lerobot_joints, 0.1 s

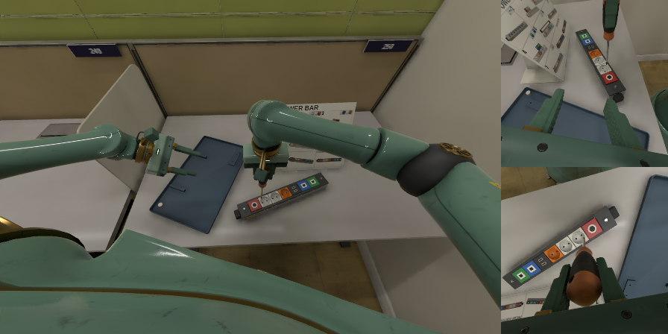R joints 78 3 -86 91 111 -115 -72, 393 58 994, 1 -1 -100, -30 95 -1, 33. L joints -11 84 -13 119 138 -37 -86, 374 278 999, 34 -75 -57, -94 -19 -30, 55. Torso joints 397. Base. Head 16 54. Camera 117 20 1424, 56 16 -81, 27 -96 0
{"right_j1.pos": 78.3, "right_j2.pos": 2.7, "right_j3.pos": -85.9, "right_j4.pos": 91.2, "right_j5.pos": 111.3, "right_j6.pos": -114.9, "right_j7.pos": -72.3, "right_grip.pos": 30, "left_j1.pos": -10.6, "left_j2.pos": 84.1, "left_j3.pos": -13.2, "left_j4.pos": 118.6, "left_j5.pos": 138.1, "left_j6.pos": -37.4, "left_j7.pos": -86.0, "left_grip.pos": 50, "t1.pos": 397.3, "forward.pos": 0.0, "left.pos": 0.0, "turn_left.pos": 0.0, "pan.pos": 15.8, "tilt.pos": 54.4}

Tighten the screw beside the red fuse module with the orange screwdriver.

{"right_j1.pos": 76.8, "right_j2.pos": -0.1, "right_j3.pos": -84.7, "right_j4.pos": 90.8, "right_j5.pos": 111.0, "right_j6.pos": -117.3, "right_j7.pos": -87.1, "right_grip.pos": 21, "left_j1.pos": -10.7, "left_j2.pos": 84.1, "left_j3.pos": -13.1, "left_j4.pos": 118.6, "left_j5.pos": 138.1, "left_j6.pos": -37.4, "left_j7.pos": -86.1, "left_grip.pos": 50, "t1.pos": 397.4, "forward.pos": 0.0, "left.pos": 0.0, "turn_left.pos": 0.0, "pan.pos": 15.8, "tilt.pos": 54.4}
